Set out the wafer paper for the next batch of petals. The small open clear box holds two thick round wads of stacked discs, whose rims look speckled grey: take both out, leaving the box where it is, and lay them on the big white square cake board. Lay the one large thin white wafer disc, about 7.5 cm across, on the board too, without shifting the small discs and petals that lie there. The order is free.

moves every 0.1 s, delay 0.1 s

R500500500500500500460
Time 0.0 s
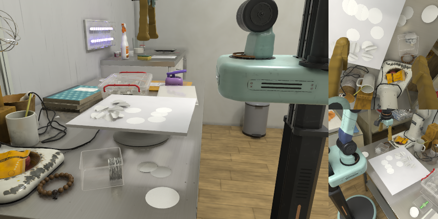C517 R491507427500600500484500401100e541440424

R501505493500495500460
R502514483500486499460
R504522473500478498500
R505527466499473497500
R505529462499471498460
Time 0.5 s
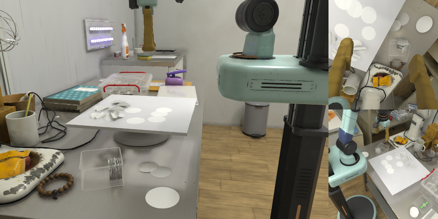C517 R492514418502600501507501400079e540441423

R505530462499470499460
R506530462499469499460
R506530461498469499464
R505532461498469500500
R505535461498469501500
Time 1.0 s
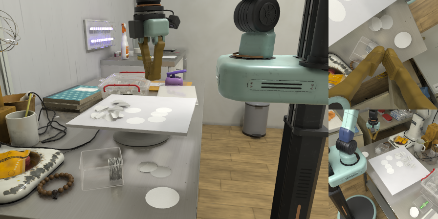C517 R495530398504600502559500419000e533444414

R505539463498469501500
R504544465497470501500
R503549468497472501500
R503552472498473501500
R503547477497477501500
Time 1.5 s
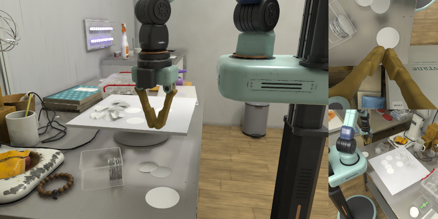C517 R497554379502600503592499461000e525456400

R502539482497481501500
R501525489498488502500
R500511495
R499502499498499501500
hold
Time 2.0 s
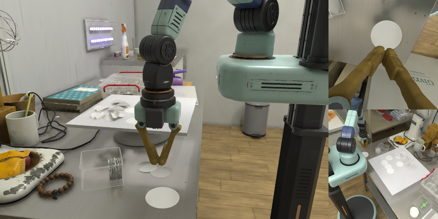C517 R498568373500600501599500484000e521468392

hold
R500516500500500500500
R500532500
R500542500
R500542499
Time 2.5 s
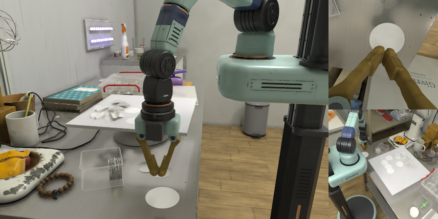C517 R498577373500600500599500484000e519473391

R500533500
R501521500
R501510499
R503503497
R510502491500500500500
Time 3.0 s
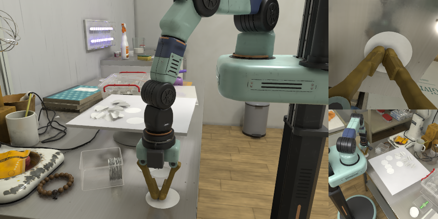C517 R498589372500600500599500484000e517486388

R518502484
R523502480
R525502479
R524502480
R521502482
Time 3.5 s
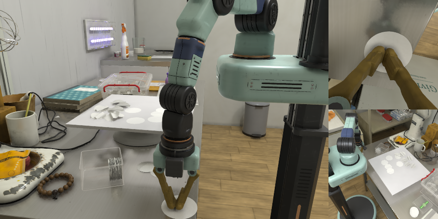C517 R508589364499600500599501484000e523486382

R513502489
R505500496500500499540
R502492500501501500540
R503483500503503502540
R505481500507504505540
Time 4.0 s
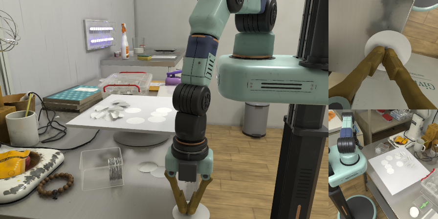C517 R513587360499600502598501483000e527485379

R507485501510505507540
R508490501511505510518
R508493500510503513500
R508496500509501517500
R509498499508500519500
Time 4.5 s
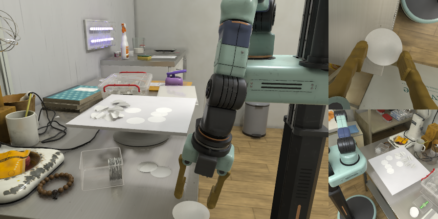C517 R517581360482596519595522478050e537481375

R510501498505498521500
R511502498503496522500
R511502498500494523500
R510502497498493524500
R509502497496492521500
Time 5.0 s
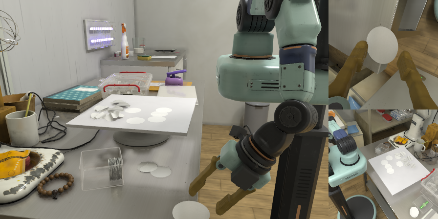C517 R522581359444580522579560486050e555488369

R507501497495492516500
R504501499496495508500
hold
hold
R500500500500500500500
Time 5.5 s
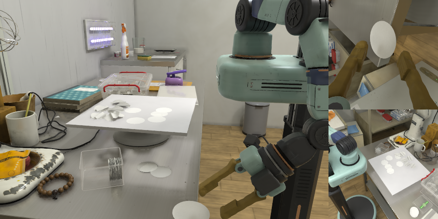C517 R525582358428568512567573489050e565494369

hold
hold
R492509502
R483517504
R480520505
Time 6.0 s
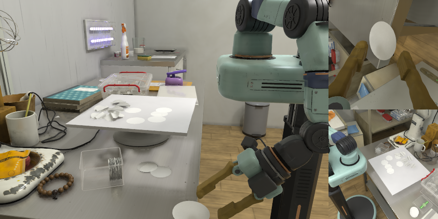C517 R523584358427568512567574489050e565496369

R481516504
R486501503
R491485502
R494479501
R494482501500500500485
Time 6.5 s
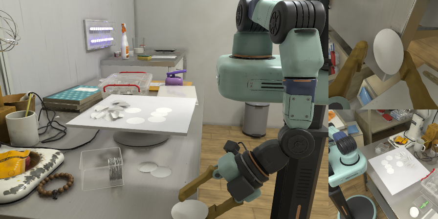C517 R515585360428568511567573489050e558498369

R495488501
R496492501
hold
hold
hold
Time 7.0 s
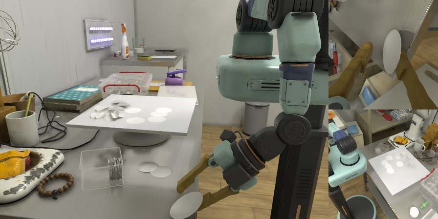C517 R513580360428568511567573489035e556491369

R500500500500500500465
hold
hold
hold
R499498500
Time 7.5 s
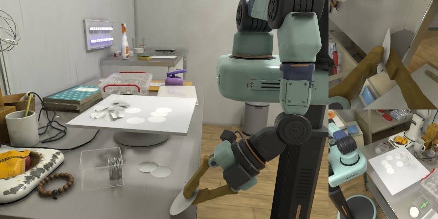C517 R513580360428568511567573489001e556492369

R497490501
R494481501
R493477502
R493478502
R496487501
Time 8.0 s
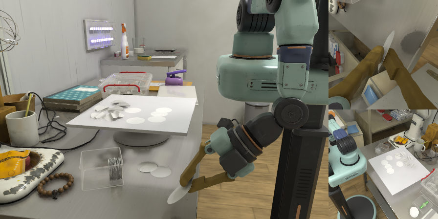C517 R511572360428569511568573489001e555485369

hold
R500499500
hold
hold
hold
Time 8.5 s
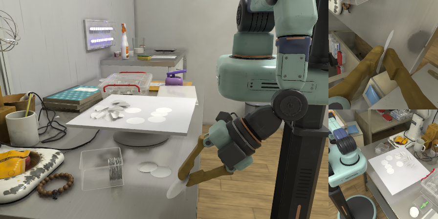C517 R510570360428568512567573489001e554482370

hold
hold
hold
R493483499498502500500
R485465499495505500500
